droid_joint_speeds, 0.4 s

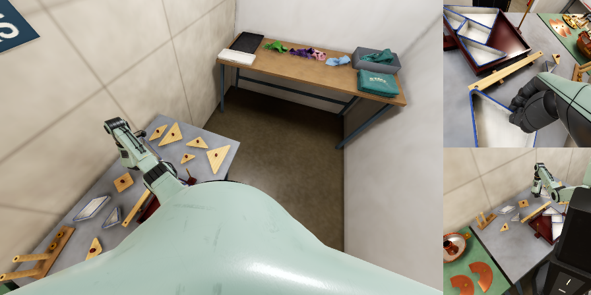R joints -46 43 56 15 -111 -126, 489 446 905, 31 -3 -95, -95 7 -32, 0, tips 20 46 148, 31 62 149, 11 64 149, -13 52 67. Torso joints 699. Base. Camera 100 0 1666, 53 -1 -84, -1 -100 0

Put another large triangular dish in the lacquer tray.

[0.01, -0.12, 0.24, 0.10, 0.05, 0.63, 1.00, 0.004, 0.000, 0.000, 0.001, 0.002, 0.003, 0.000, 0.002, 0.003, 0.000, 0.000, 0.000, 0.000, 0.000, 0.000, 0.000]
